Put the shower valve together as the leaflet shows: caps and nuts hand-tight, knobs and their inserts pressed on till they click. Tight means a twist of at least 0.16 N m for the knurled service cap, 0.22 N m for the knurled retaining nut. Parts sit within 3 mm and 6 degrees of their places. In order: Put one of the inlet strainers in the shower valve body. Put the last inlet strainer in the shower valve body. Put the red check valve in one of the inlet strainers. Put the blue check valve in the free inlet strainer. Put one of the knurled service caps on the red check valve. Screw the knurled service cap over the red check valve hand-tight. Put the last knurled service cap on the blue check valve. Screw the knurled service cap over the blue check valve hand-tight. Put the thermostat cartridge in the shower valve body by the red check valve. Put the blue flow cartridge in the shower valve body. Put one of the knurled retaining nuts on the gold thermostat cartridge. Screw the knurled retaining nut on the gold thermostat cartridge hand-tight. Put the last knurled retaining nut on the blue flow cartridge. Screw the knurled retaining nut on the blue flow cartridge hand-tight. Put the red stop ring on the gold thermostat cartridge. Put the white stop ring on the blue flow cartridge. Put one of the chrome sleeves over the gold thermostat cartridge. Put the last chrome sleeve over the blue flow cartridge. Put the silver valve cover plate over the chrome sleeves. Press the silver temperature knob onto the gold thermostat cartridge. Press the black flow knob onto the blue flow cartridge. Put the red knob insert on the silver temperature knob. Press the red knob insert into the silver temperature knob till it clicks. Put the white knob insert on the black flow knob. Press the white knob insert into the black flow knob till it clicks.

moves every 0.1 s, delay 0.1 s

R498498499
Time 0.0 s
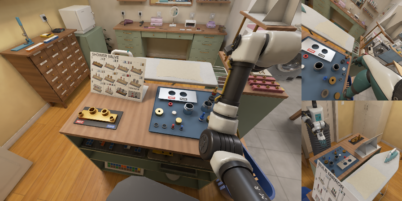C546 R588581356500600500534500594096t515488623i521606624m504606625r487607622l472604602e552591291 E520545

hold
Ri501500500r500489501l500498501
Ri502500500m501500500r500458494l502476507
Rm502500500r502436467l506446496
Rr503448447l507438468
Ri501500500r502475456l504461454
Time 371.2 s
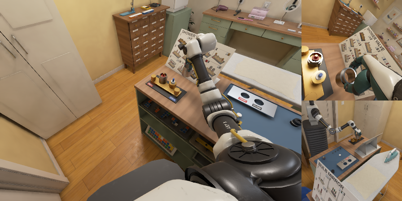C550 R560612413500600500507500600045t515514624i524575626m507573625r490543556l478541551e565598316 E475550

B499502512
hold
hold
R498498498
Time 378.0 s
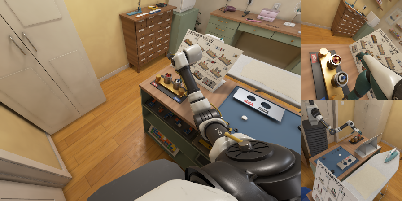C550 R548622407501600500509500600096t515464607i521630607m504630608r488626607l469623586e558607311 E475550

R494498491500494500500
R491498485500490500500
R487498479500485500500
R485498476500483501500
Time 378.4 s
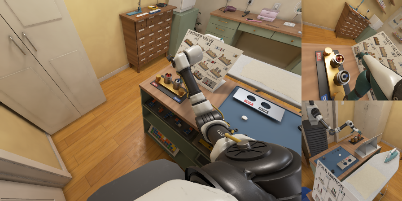C550 R545622402501600500497500600096t515464606i521630607m504631608r488630605l469625583e562609308 E475550

R485498476500483501500
R487498479500485501500
R490498484500488500500
R493498489500493500500
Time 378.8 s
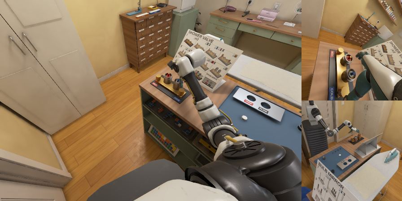C550 R540622395500600500477500597096t515464606i521630607m504631608r488630605l469625583e568610303 E475550

hold
hold
hold
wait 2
R499498499500499500500 B500499498
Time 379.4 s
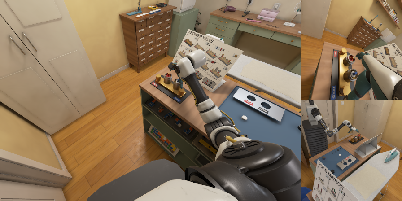C550 R539622394500600500474500597096t515464606i521630607m504631608r488630605l469625583e569610303 E475550

B502497490
R500498499 B504494477
B506490465
B507486454
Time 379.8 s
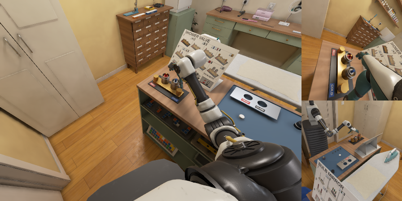C550 R539622394500600500473500596096t515464606i521630607m504631608r488630605l469625583e570610303 E475550

B508483444
B509482436
B511480430
B511478424
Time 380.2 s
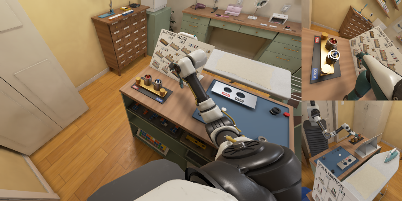C550 R539622394500600500473500596096t515464606i521630607m504631608r488630605l469625583e569610303 E475550

B511478424
B511478423
B511478424
B511479428
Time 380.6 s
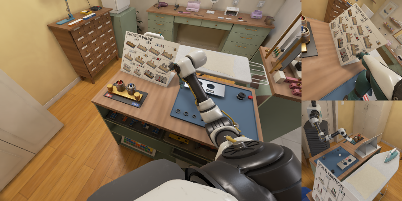C550 R539622393500600500473500596096t515464606i521630607m504631608r488630605l469625583e572610302 E475550

B510481435
B509483442
B507485450
B506489461
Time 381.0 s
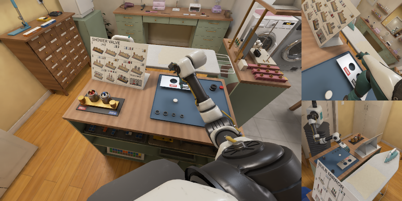C550 R539622393500600500473500596096t515464606i521630607m504631608r488630605l469625583e570610302 E475550

B504493474
B502496486
hold
hold
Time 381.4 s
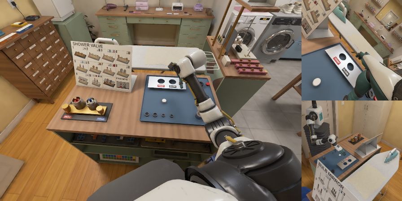C550 R538622393500600500473500596096t515464606i521630607m504631608r488630605l469625583e568610302 E475550

hold
hold
hold
hold
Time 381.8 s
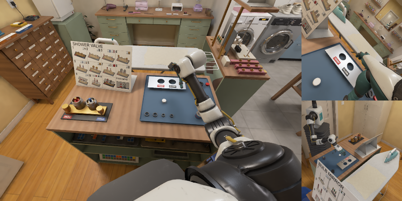C550 R539622394500600500473500596096t515464606i521630607m504631608r488630605l469625583e569610303 E475550

hold
hold
R495498509500504500500t500504505i500495505m500495505r500495504l502496505
R490498520500508500500
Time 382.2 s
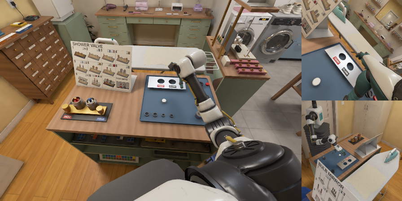C550 R539622395500600500475500597096t515465607i521629608m504630609r488629605l470624584e567610304 E475550

R483498534500513500500t500504504i500495504m500494504r500495504l501496505
R479499542500516500500t500502500m500498500r500498502
R477501547500517500500t500505503i500496502m500498501
R478506544501517499500t500501500i500499501m500501500
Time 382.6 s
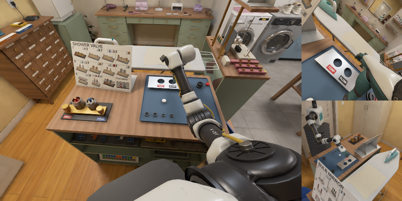C550 R532623410499600499494501600096t515469611i521624612m504625612r488625609l471621589e546606314 E475550

R483519532501512499500t500503501i500497502m500499501
R490532518501508499500t500506503i500495502m500496501
R497540506t500499499i500500499m500499500
R500540501t500500501i501500500m500499501
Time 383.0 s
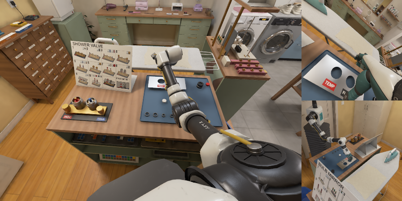C550 R528636419500600499507501600096t515473613i521620614m504623614r488625610l471620589e535603317 E475550

R500534498t500502502i500499501m500500501
R499524498t500506504i500497502m500498501
R499513499t499497498i500503498m500502499
R499505499m500502499
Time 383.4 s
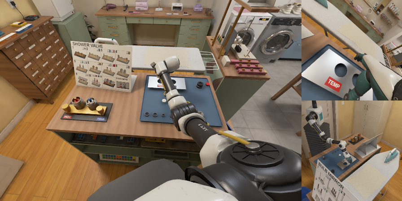C550 R527645419500600500507500600096t515475615i521619615m504622614r488625610l471620589e535605316 E475550

hold
hold
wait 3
R501498498
hold
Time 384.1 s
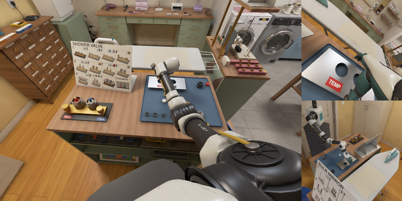C550 R527645419500600500507500600096t515470612i521623612m504624614r488625610l471620589e535605316 E475550

hold
hold
R500505499501500500500
R500512499502500500500
R500519498
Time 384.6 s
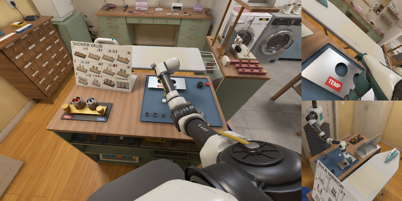C550 R528647419500600501507499600096t515470612i521623612m504624613r488625610l471620589e535606315 E475550

R500519498
R500515498
R499510498
R499504499
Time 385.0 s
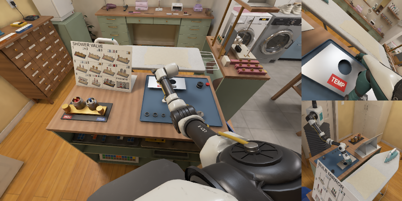C550 R528654419500600501507499600096t515470612i521623612m504624613r488625610l471620589e535606314 E475550

hold
R500498499
Rt501503503i500496504m500494505r500494505l501494506
Rt501509507i500490508m500488509r500488509l501489510
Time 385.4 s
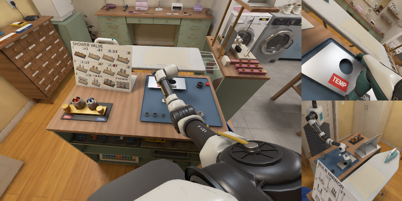C550 R528655419500600501507499600096t515470612i521623613m504623614r488624611l471619590e535606314 E475550

Rt500510506i500489508m500488508r500488508l501489510
Rt500506504i500487508m500489507r500488507l501490507
Rt500499498i500498500m500501498r500498501l500499501
Rt500501500i500498500
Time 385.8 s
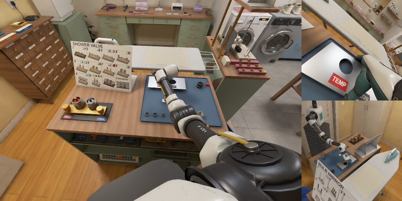C550 R528655420500600502507498600096t516474616i521615619m504612622r488612619l472608600e535606314 E475550

Ri500498500m500502498r500499500l500502499
Rt500508503i500493503m500496502l500495503
Rt500508503
Rt500508503i500492504m500496502
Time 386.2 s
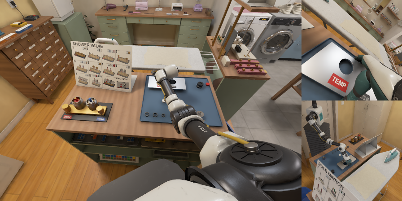C550 R528655419500600502507498600096t515479618i521614619m504611622r488612619l472605601e535606314 E475550

Rt500506502i500492503m500496501r500498501
Rt500506502i499490504r500497501
R499494499t500507502i499489504m500496501r500496501
R499487498t500508502i499489504
R499473499i500488504
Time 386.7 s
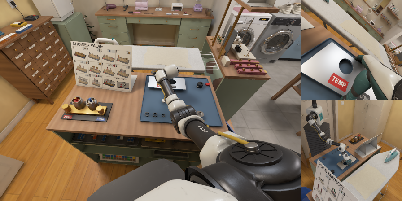C550 R528655419500600501507499600096t516481619i521614619m504610623r488611619l471604602e535606314 E475550

R500459499t498509503i500487505m500497501
R500448499t497510503m500496501
R500442498
R499444492t497513503i500485505r500496501
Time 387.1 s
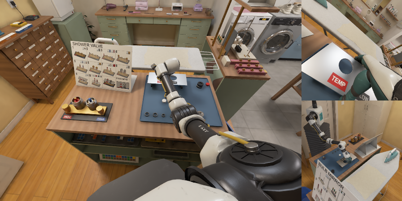C550 R528639419500600502507498600096t517482619i521615619m504610623r487612619l471604602e536605316 E475550

R498451480500498500500i500483506m500495501
R498464465500496499500t496513503i500482506m500494501
R498479452499495499500
R497492444499494500500
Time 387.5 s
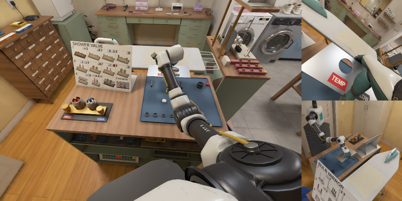C550 R528623410500600502504498600096t516483620i521615619m504610623r487612618l471605602e540609311 E475550

R497498442498494500500
R496499443498494500500t496512503m501494501r501495502l501499501
R497499446498494500500
R497499454499495500500
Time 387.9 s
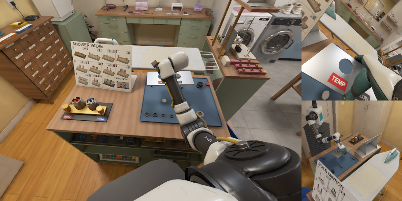C550 R526622389500600501496499600096t515482620i521615619m504610623r488612618l472605602e548619299 E475550

R498499465499496500500
R498499478r500493502l499499501
hold
hold
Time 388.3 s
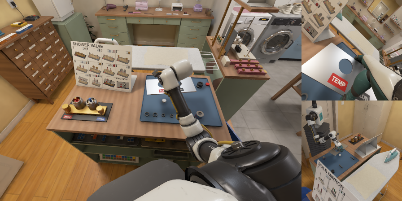C550 R526622377500600501492499600096t515482620i522614620m504610623r488612619l472604602e551622293 E475550

R499498499
Rt497512502
hold
B500503507
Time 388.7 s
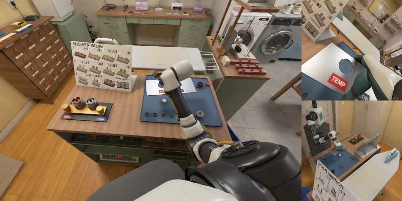C550 R526622376500600500492500600096t515482620i521615619m504610623r488612619l471604603e551622293 E475550

B499508520
B498513535
Rt497510502m500494501l500499501 B497517547
B496522559
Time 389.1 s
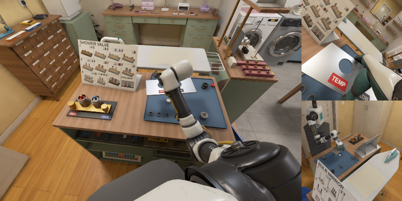C550 R525622376500600500492500600096t515482620i521615619m504610623r488612619l471604603e550622292 E475550

B495525566
B495526571
B495527574
B495527573
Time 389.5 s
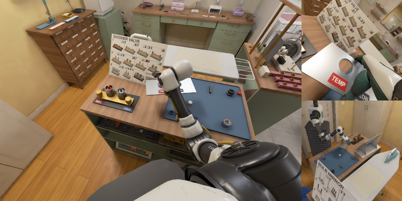C550 R526622376500600500492500600096t516482620i521614619m504610623r488612619l472603603e548622293 E475550

B495526568
Ri499482506r501492503 B496523560
B497519551
B497514540
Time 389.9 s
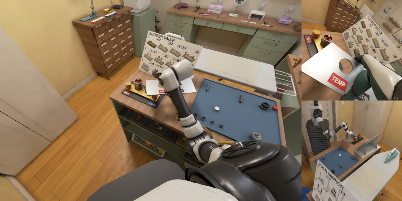C550 R526622377500600500492500600096t516482620i521614620m504610623r488612619l472603603e550622294 E475550

B498509526
Rr501491503 B499504512
hold
hold
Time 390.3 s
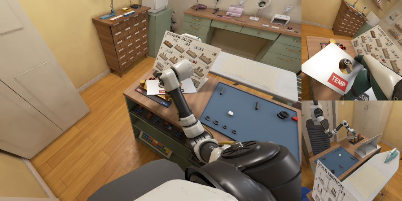C550 R527622377500600500492500600096t516482619i521614620m504609623r488611619l472602603e553622293 E475550

hold
hold
R494497504500504500500
R490497511500509500500
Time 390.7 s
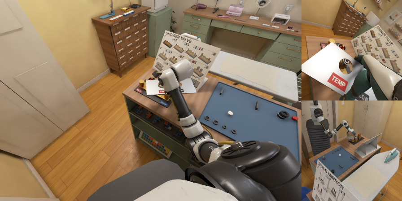C550 R526622377500600500492500600096t516482619i521614620m504609623r488611620l472602604e550622293 E475550

R485498518500514500500
R482498522500517499500
R480498524500519499500
R479497525501519499500i500482506r501490503
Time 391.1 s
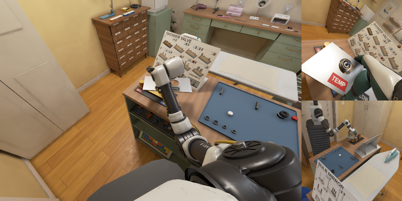C550 R520622384500600500511500599096t516482619i521614620m504609623r488611620l472602604e533619298 E475550

R480496525501519500500
R480496524501519500500
R481497524501519500500
R481499523500519500500
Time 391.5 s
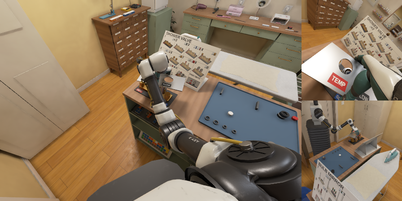C550 R513622395500600500537500593096t516482619i521614620m504609623r488611620l472602604e519612305 E475550

R484506519500516500500
R487513515501512500500
R493517508501507499500
R496515503
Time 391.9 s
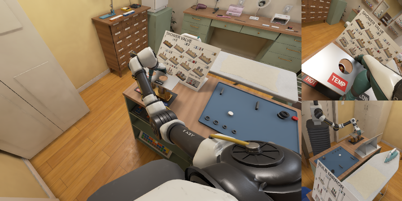C550 R507626402500600500555500583096t516482619i521614620m504609623r488611620l472602604e513606309 E475550

R499509499
R499504498
R500501498
hold
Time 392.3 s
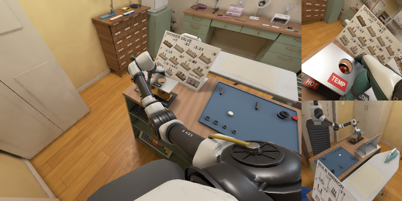C550 R507630403501600500556500583096t516482619i521614620m504609623r488611620l472602604e513607308 E475550

hold
hold
R501500497503499499500
R502503496505498498500
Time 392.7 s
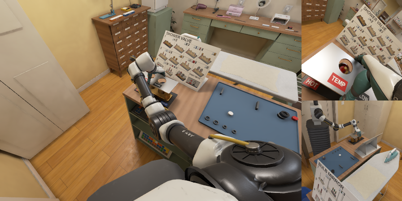C550 R507631403501600501556498583096t516482619i521614620m504609623r488611620l472602604e514607307 E475550

R502507494507498497500t495511502i501481505r500490503
R501508495508499496500
R500510496507499496500
R499509497505500497500
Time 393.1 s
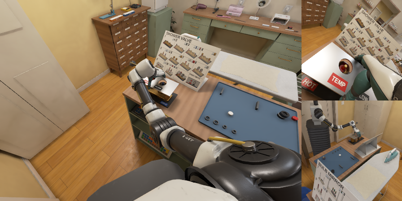C550 R508635402505599511554488584096t516481619i522612620m504609623r488610620l472602604e514613302 E475550

R499507498i500484506
R500504499
R500501500
R501500500i500482506r501490503
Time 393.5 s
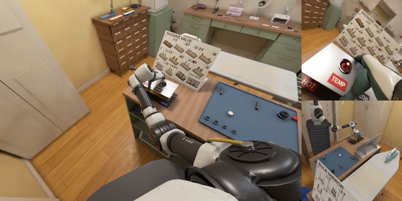C550 R508638402507599513554486583096t516481619i522614620m504609623r488611620l472602604e515614300 E475550

R501499500
R501498501
R501498500
R501498499499500501500
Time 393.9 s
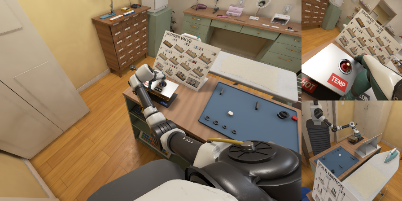C550 R508638402507599513554486583096t516481619i522614620m504609623r488610620l472602604e515613301 E475550

R500499499498500501500
R499499500498500502500
R499500499497500502500
R499500498496500503500
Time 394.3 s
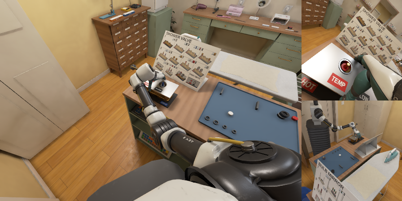C550 R508639402504599510554490584096t516481619i522614620m504609623r488610620l472602604e515613302 E475550

R500501498496500503500
R500502498495500503500
R500502498496500502500
R499501499497500502500
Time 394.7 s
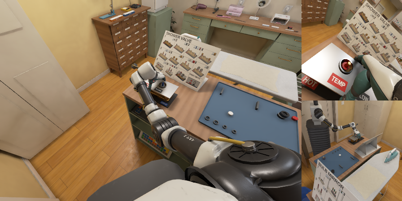C550 R508641402500600504554497584096t516481619i522614620m504609623r488611620l472602604e516612304 E475550

R499501499
hold
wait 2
Rt497511503i499482505r500492502l499502499
R499499498500499500500t500505502i500492503m500498501r500495502l500501500
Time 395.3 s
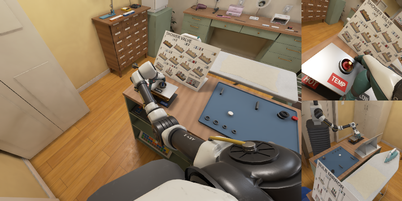C550 R508641402499600503554498584096t516481619i522614620m504609623r488611620l472602604e516611304 E475550

Rt500500499i500501500m500501500r500501500
Rt498498499i500503499m500503499r500503499l500501499
R499497499t499496498i500504498m500504497r500503498l500503499
R499487499t500491495i500509492m500514490r500515489l499513491
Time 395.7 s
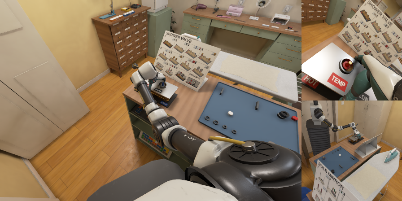C550 R508641402499600502554498584096t516477618i522618618m504613621r488614618l471605602e516611304 E475550

R500475499499500500500t499488491i500509491r500512491l499517486
R500462499t499493495i500506494m500509494l500513489
R500457499498501500500t499498498i500501499
R500460499l500502498
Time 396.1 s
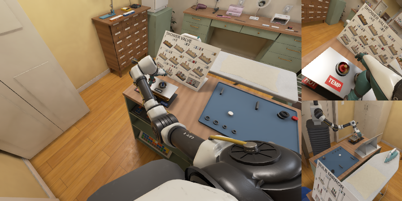C550 R508630402499600501554499584096t515468612i522625611m504624614r488625610l471620590e515608307 E475550

R500471499r500499500
R500484499
hold
hold
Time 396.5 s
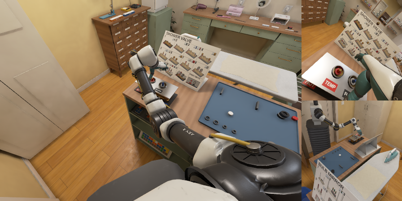C550 R508622402499600500554500584096t515469612i521624612m504624614r488624610l471620589e514605310 E475550

hold
hold
hold
R499499498
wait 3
Rt500501500i500499501
R499498499t500504503i500495505m500498502r500491504l500499501
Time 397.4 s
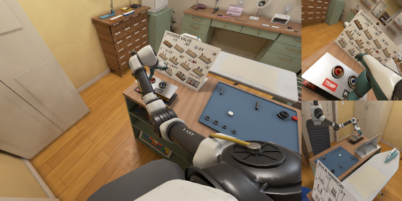C550 R508622402499600500554500584096t515469612i521624612m504624614r488624610l471620589e514605310 E475550

Rt501510507i501489509m501492506r499458506l501479514
Rt499515509i502487509m502487509r501424482l505443513
Rt499515508i502487507m502486509r502429459l508423485
Rt501510505i501490504m501489506r503459453l506442458
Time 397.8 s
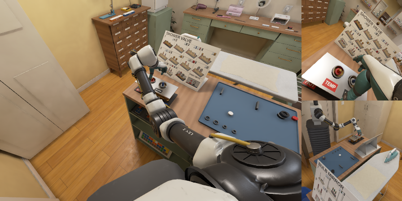C550 R508622402499600500554500584096t515483621i523611622m506612622r488551596l475564602e514605310 E475550

Rl503474460
Rt500502501r501499492l501496482
Rr500500498l501500497
Rt499500500r500500498l501500498 B500500498
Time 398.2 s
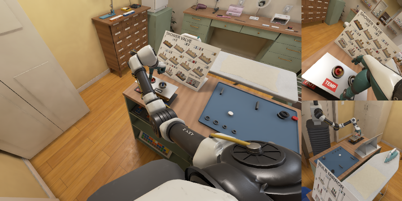C550 R508622402499600500554500584096t515488623i523606624m506606625r490540569l479538563e514605310 E475550

B499499491
Rr500500498 B499499481
Rl500500498 B498498471
R500498498 B498498462
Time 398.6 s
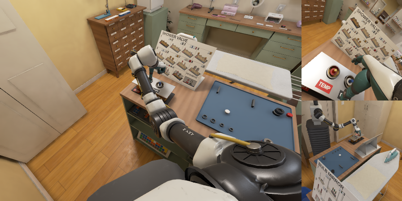C550 R508622402499600500554500584096t515487623i523606624m506606625r490540567l479538561e514605310 E475550

B497497453
B497497445
B496496438
B496496432
